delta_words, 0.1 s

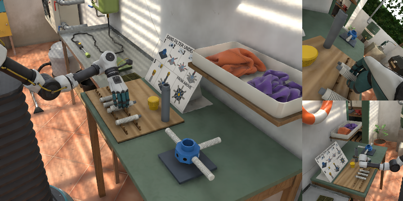R -134 748 1179, 7 99 -13, 46 -14 -88, 18, tips 16 30 124, 21 63 126, 4 63 125, -13 61 122, -28 58 109. Base. Camera 832, 0 53 85, 100 1 0

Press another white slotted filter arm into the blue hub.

R right 0 tipaway 0 close 15t501522492i499485495m500494498r501497499l500500500 B500500500
